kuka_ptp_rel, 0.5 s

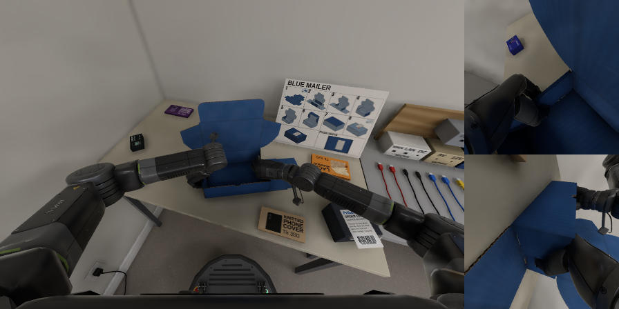R joints 37 49 -64 104 54 -19 -68, 494 -120 839, 81 10 -58, -14 99 -1, 0, tips 15 38 124, 22 52 126, 4 51 124, -13 49 122, -29 49 110. L joints 61 24 -83 97 43 -110 159, 445 121 824, 16 -18 -97, -8 -98 16, 5, tips 16 -30 124, 21 -51 125, 4 -49 125, -13 -47 122, -28 -49 110. Torso joints 323. Base. Head 0 49. Camera 78 -1 1410, 65 0 -76, 0 -100 0

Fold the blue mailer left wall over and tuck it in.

R: PTP_REL {A1 1.84, A2 0.28, A3 -0.90, A4 -0.51, A5 3.46, A6 -2.78, A7 0.60}
R: SET_thumb({thumb_x -0.3, thumb_y -0.2, thumb_z 1.0})
R: SET_little({little_x -1.1, little_y 0.6, little_z -0.3})
L: GRIP(0.0)
